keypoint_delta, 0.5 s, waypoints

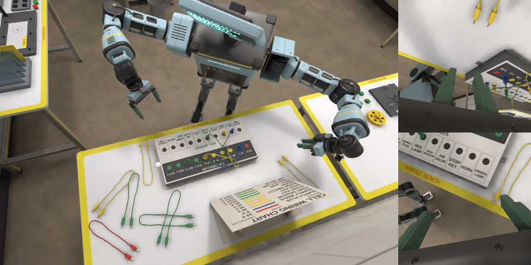R -176 842 564, 38 88 -27, -58 0 -82, 110. L 551 874 417, -39 82 42, -76 -3 -65, 28. Base. Camera 1056, 6 88 46, 100 -7 0

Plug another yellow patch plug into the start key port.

R499500500 L499499501500501499500501499 B501506493
